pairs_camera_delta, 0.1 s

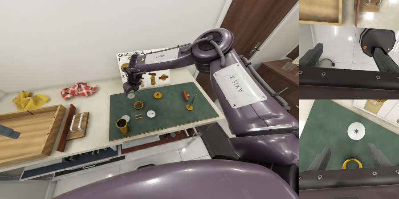R -132 -57 703, -27 40 88, 71 -53 46, 80. L -519 131 332, 0 63 78, 98 -16 13, 110. Base. Head -12 51. Camera 633, 0 -63 -78

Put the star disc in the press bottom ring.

R: position x=-6 y=+6 z=+46 rotation rx=+2.4 ry=-2.1 rz=-1.4 | L: position x=+0 y=+0 z=+0 | base forward=+0 left=+0 turn_left=+0.0 | head pan=+0.2 tilt=+0.0
